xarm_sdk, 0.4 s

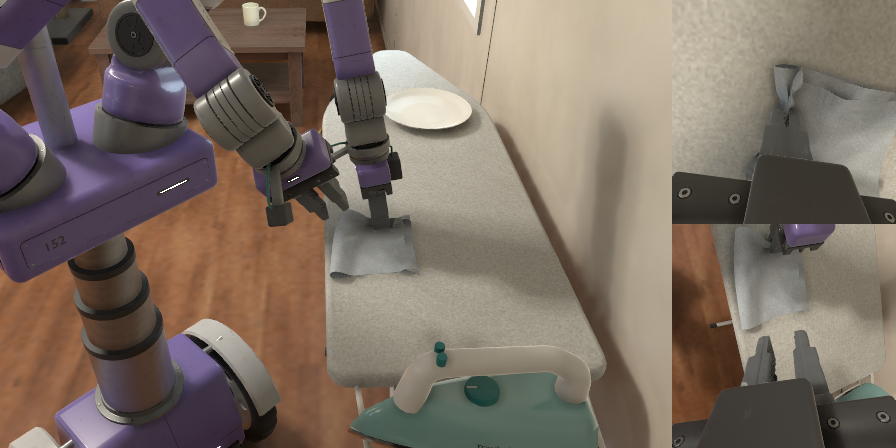R 462 147 1035, 9 58 -81, 61 61 50, 21. L 420 312 897, 17 8 -98, 74 -67 7, 3. Camera 954 -361 1533, -55 58 -60, 73 69 0
right.set_servo_cartesian([462.5, 147.5, 1034.7, 148.5, -17.5, 145.3])
right.set_gripper_position(190)
left.set_servo_cartesian([420.3, 312.3, 896.9, 175.9, -10.0, 48.3])
left.set_gripper_position(23)

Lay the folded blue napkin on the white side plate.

right.set_servo_cartesian([462.7, 148.1, 1034.5, 148.6, -17.5, 145.3])
left.set_servo_cartesian([424.0, 310.1, 894.0, 176.1, -9.9, 48.3])
left.set_gripper_position(0)
